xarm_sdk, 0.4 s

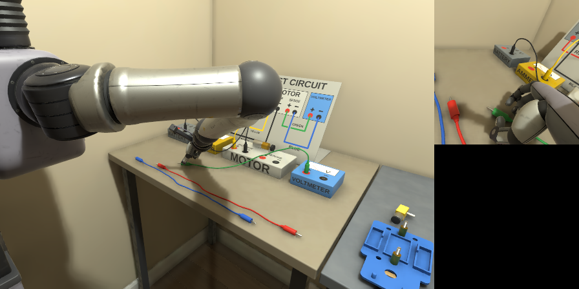R 431 -20 23, -25 44 -86, 88 48 0, 13, tips 14 21 90, 14 57 91, 6 36 63, -8 34 55. Base. Camera -87 -581 404, 71 58 -39, 64 -77 1
arm.set_servo_cartesian([430.9, -20.1, 22.9, -179.7, -30.3, 118.5])
arm.set_gripper_position(141)
arm.move_thumb(14.3, 20.9, 90.5)
arm.move_index(14.2, 57.3, 91.4)
arm.move_middle(5.6, 36.5, 62.6)
arm.move_ring(-8.3, 33.9, 55.5)
base.move(0.0, 0.0, 0.0)

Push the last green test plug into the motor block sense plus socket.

arm.set_servo_cartesian([438.4, -19.4, -1.9, -180.3, -29.9, 119.3])
arm.set_gripper_position(144)
arm.move_thumb(15.0, 20.9, 90.5)
arm.move_index(14.3, 58.2, 91.3)
arm.move_middle(5.6, 36.5, 61.9)
arm.move_ring(-8.3, 33.9, 55.6)
base.move(0.0, 0.1, 0.0)
